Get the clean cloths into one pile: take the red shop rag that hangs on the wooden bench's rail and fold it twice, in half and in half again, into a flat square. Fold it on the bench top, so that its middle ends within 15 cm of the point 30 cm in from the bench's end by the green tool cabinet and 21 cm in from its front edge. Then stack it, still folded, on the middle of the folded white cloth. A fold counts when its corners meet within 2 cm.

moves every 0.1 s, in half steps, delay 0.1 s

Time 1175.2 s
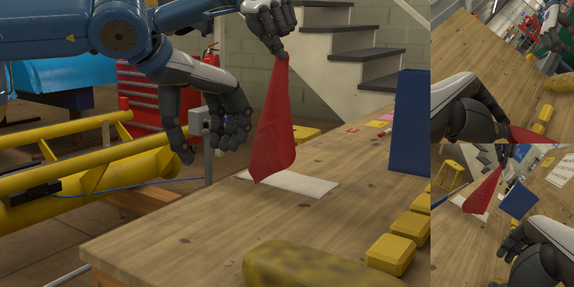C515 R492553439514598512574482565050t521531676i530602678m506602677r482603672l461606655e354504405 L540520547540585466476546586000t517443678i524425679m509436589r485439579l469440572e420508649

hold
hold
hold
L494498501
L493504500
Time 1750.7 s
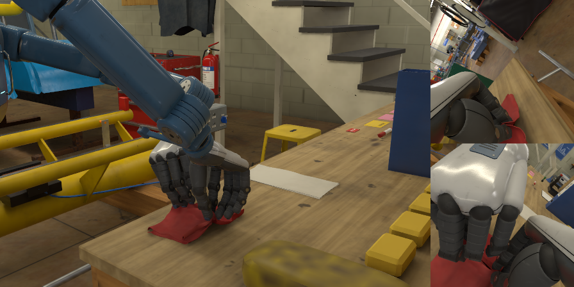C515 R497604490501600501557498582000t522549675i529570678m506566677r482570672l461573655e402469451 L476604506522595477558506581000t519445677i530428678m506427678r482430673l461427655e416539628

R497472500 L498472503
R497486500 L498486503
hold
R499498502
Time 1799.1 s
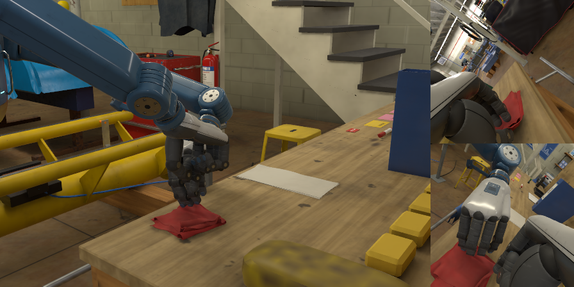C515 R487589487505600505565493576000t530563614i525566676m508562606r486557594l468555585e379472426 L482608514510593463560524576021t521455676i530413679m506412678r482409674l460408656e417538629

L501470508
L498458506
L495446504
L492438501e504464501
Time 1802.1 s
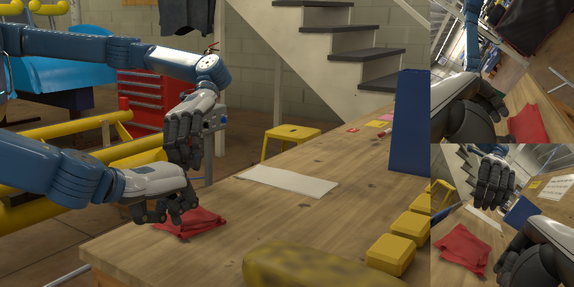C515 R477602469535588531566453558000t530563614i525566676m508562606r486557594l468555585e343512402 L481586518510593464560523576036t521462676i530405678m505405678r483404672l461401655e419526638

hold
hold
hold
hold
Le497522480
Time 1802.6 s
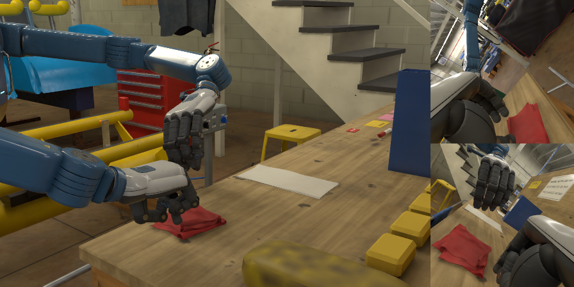C515 R477601469535588531566453559000t530563614i525566676m508562606r486557594l468555585e344512402 L481586518510593464560523576036t521462676i530405678m505405678r483404672l461401655e419526638

Le494536481
Le494536481
L497498500e492540477
Le491540474
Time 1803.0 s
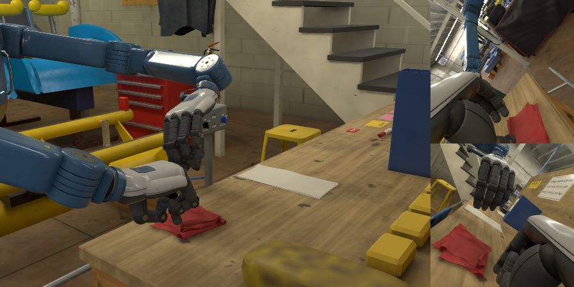C515 R477601469535588531566453559000t530563614i525566676m508562606r486557594l468555585e344512402 L481586518510593464560523576036t521462676i530405678m505405678r483404672l461401655e418531638

L494498501e492534477
Le492530477
L495498504499496502500
R495496504501500498500 L493496503500490503500
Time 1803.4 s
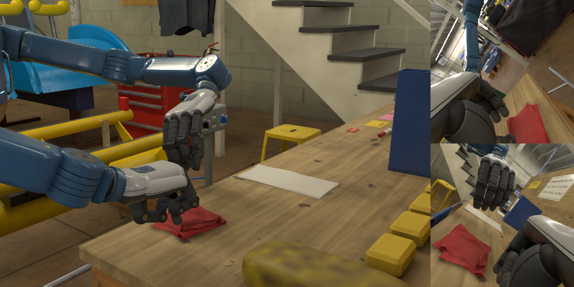C515 R477601469535588531566453559000t530563614i525566676m508562606r486557594l468555585e344512402 L481586518510593463560524577036t521462676i530405678m505405678r483404672l461401655e417539636

R496498505502500497500 L492496501502482504500e502488524
R495498506502502497500 L490496500501474506500
R495498506504502495500e511500505 L487496501500470507500
R495500506504500495500e515496503 L484496501499468509500
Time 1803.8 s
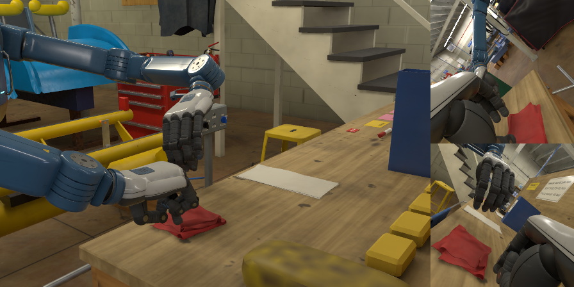C515 R477602470537587533565451557000t530563614i525566676m508562606r486557594l468555585e343513402 L479586518512594467546525585036t521462676i530405678m505405678r483404672l461401655e417539642

R496500505504500495500e516498504 L484494501499466509500
R496500505504500495500e515500503 L484496501499466509500
R496500505505500494500e515500503 L484496501499466509500
R496500505505500494500 L484496501499466509500
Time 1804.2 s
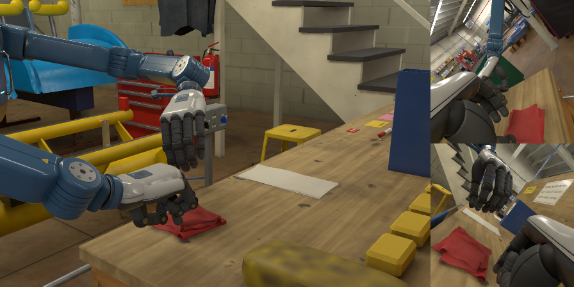C515 R477603471540584535563446556000t530563614i525566676m508562606r486557594l468555585e344513402 L477586517513595471521526594036t521462676i530405678m505405678r483404672l461401655e417537652

R496500505504500495500 L484496498500466507500
R496500505504500495500 L482496497500468507500e504452518
R498502506504500495500 L480498490500468507500e505446506
R498504506 L479502485500468507500
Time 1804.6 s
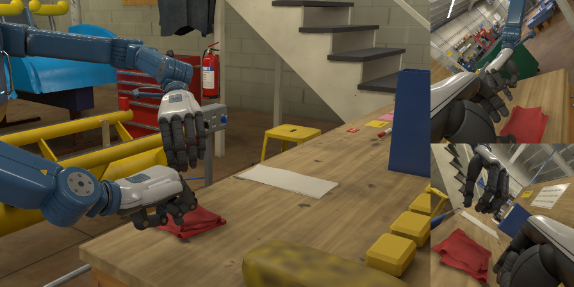C515 R478604472544582538561442554000t530563614i525566676m508562606r486557594l468555585e345514402 L474586517514596474494527596036t521462676i530405678m505405678r483404672l461401655e418529659

R500504507501500498500 L472506477500468507500e506462477
R499504509 L468508472500470507500e504484474
R497504508 L466508468500472507500e502516470
R498506506 L466510465501470508500e502532460
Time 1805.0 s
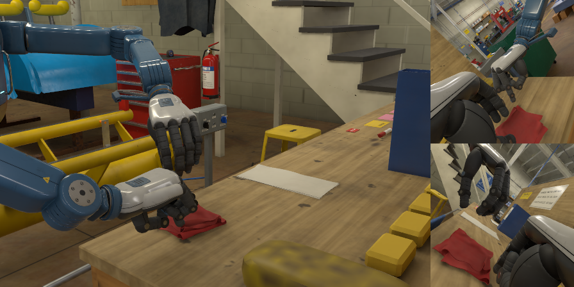C515 R478605474544581539560441554000t530563614i525566676m508562606r486557594l468555585e348513403 L469588511514597478469525592036t521462676i530405678m505405678r483404672l461401655e419520657

R500506507 L467510464503468507500
R500508507 L469510465501468506500
R498504506e526486509 L474506471501474506500
R498500506e524486508 L481506482500484503500
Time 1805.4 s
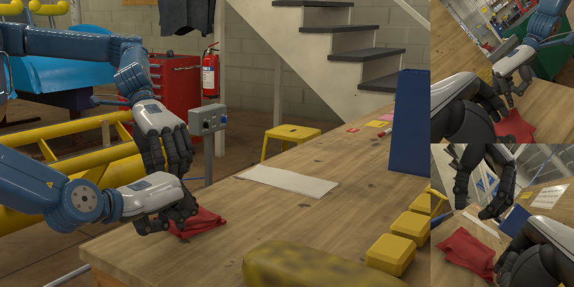C515 R478608475544581539560441554000t530563614i525566676m508562606r486557594l468555585e350512404 L463591503512597481447523582036t521462676i530405678m505405678r483404672l461401655e419526650

R499498504e520488507 L489500492500492500500
hold
hold
hold
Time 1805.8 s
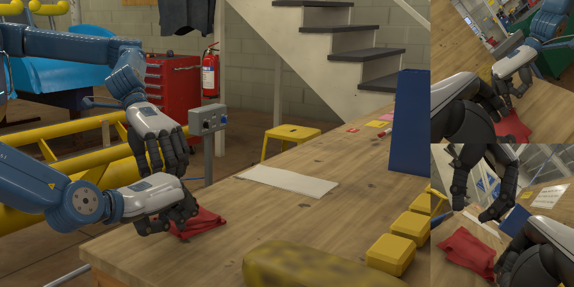C515 R478608475544581539560441554000t530563614i525566676m508562606r486557594l468555585e352510404 L462591502513598482442522579036t521462676i530405678m505405678r483404672l461401655e419529647

L497498500
R497496500
hold
hold
L499498502
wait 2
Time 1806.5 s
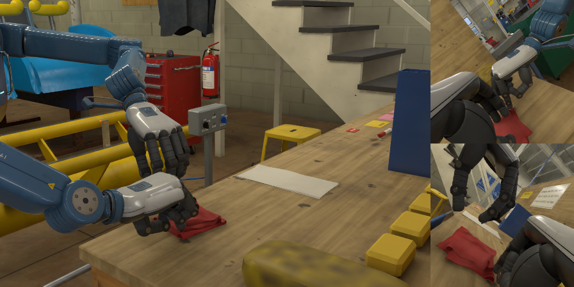C515 R478608475544581539560441554000t530563614i525566676m508562606r486557594l468555585e352510404 L462591501513598482442522579036t521462676i530405678m505405678r483404672l461401655e419529646

hold
Lt508497501i500492501m500498501
Lt543476495i502463500m500479504r499490503l499498500
Lt568450476i505425486m500442504r497459503l494483499
Lt563426453i506415470m500401482r494420489l488458491
Lt523419439i506433462m501405465r494408467l485438475
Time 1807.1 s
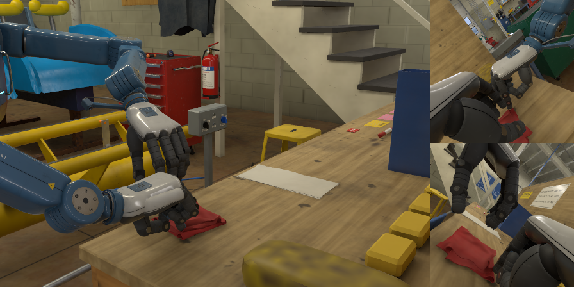C515 R478608475544581539560441554000t530563614i525566676m508562606r486557594l468555585e352510404 L462592501513598482442522579047t565441672i532366677m505380683r481390676l459396655e419529646

Ri499502501 Lt492438450m501440465r497442471l488446469
Lt488469474i501495496m501485488r499476482l496476484
Lt494492493i499505506m500504504r499492491l500493493
Lt499513510i493539530m499539524r500510508l501503503
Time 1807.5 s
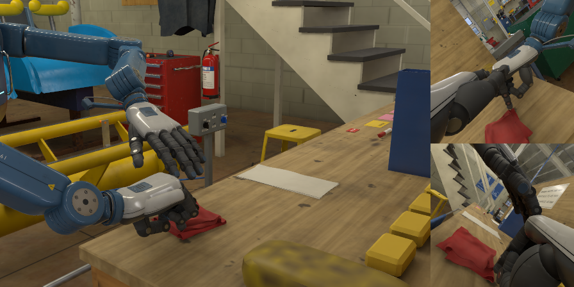C515 R478608475544581539560441553000t530563614i524568677m509562606r486557594l468555585e352510404 L462591501513597482442522578042t587357607i536301642m506287649r476302647l444331627e419529647

Lt488532519i489583537m499609517r503569527l502527515
Lt470550517i492612524m502634472r508628499l514587512
Lt450557499i496586506m504601433r509622443l522607469
Lt444558494i500549494m504541437r507569428l518577441
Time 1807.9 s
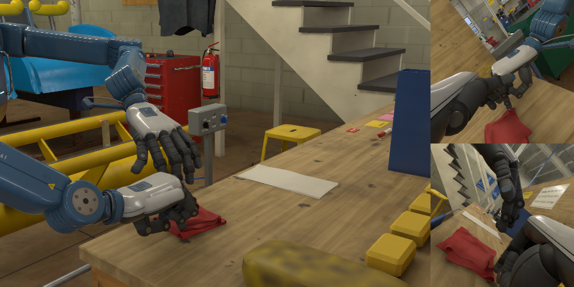C515 R478608475544581539560441554000t530563614i524568677m509562606r486557594l468555585e352510404 L462592501513598482442522579000t587377622i524382683m505397669r479374671l450368646e419529646

Lt446557495i501517496r503517455l512526452
L496498502500500500500t451557487i499508498l504502483
Lt457553487m500500498r500500493l501500493
L497500500t457554486i499506498
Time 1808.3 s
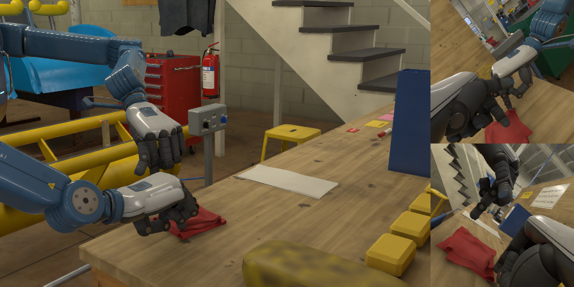C515 R478608475544581539560441554000t530563614i524568677m509562606r486557594l468555585e352510404 L462591501513598482442522579000t579380630i523424679m509438606r486444599l469445590e419529646

R497498500 L497506498t475561476i498504499l500499496
R496500502e520492507 L496516495t484549491i498500500
R496502502e527484510 L497524490t490520501i495487504
R499502502 L499530487t490518500
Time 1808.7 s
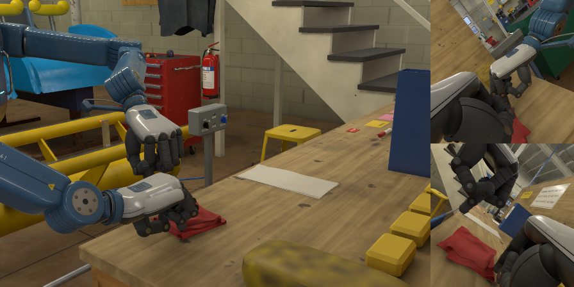C515 R478608475544581539560441554000t530563614i524568677m509562606r486557594l468555585e353510405 L461594501513598482442522579000t546416616i528449670m509438605r486443594l469445585e419530645

R499502502 L498534486t490519501i494481506
R497504500e523492509 L495536486i492476509e489554477
R496504502e527488510 L495534489t491520502i492474509e487560481
R498504503e529490511 L496530492i493479508e488548482
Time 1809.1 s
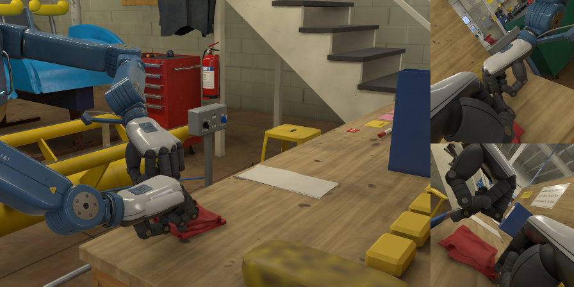C515 R478610475544581539560441554000t530563614i524568677m509562606r486557594l468555585e355508406 L462601497512598483442521579000t546416616i530458663m509438605r486443594l469445585e418537642

R498508503e529492511 L497524493t491521503i491472510e489540485
R499508502e531492512 L498522496i491474511e489540485
R498508503e531492512 L497518498t491522504i490468513e488538489
R498506503e529492511 L497512500t492522504i490471513e491528491
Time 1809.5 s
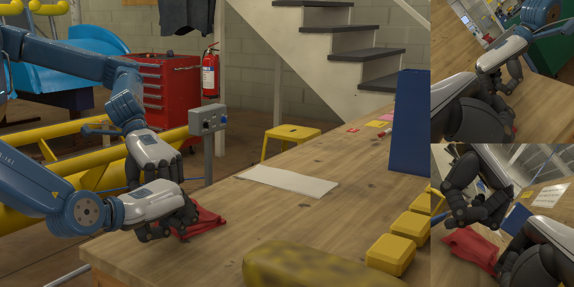C515 R479612475545581539560441554000t530563614i524568677m509562606r486557594l468555585e358507407 L461608495512598483442521579000t546415617i531462658m509438605r486443594l469445585e415546639

R499502502e526488511 L499506502t492521504i490471512
R499498502 L499502502t497508498i494487503
Lt497504497i495497500
Lt497501496i496500499
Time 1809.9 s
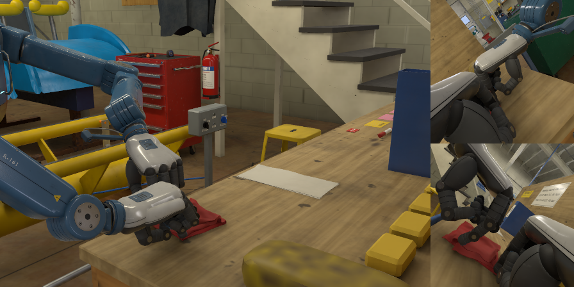C515 R479613476544581539560441554000t530563614i524568677m509562606r486557594l468555585e361505408 L462610495512598482442522579000t538438621i524428672m509438605r486443594l469445585e414550639

Lt497499497i496502499
Lt496499498
Lt496499498
R497498500
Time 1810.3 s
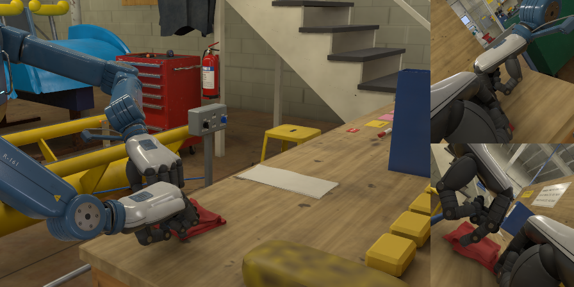C515 R479613475544581539560441554000t530563614i524568677m509562606r486557594l468555585e361505408 L461610495513598482442522579000t533439616i524427673m509438605r486443594l469445585e414550639

L498496503t499499499
R497498500
hold
hold
Lt499499499
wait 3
